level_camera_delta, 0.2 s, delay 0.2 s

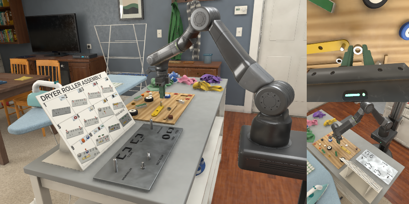R 39 414 1307, 0 100 0, 37 0 93, 21. Base. Camera 484, -1 33 94, 100 4 0

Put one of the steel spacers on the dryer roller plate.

R475462411500500500479 B500500500
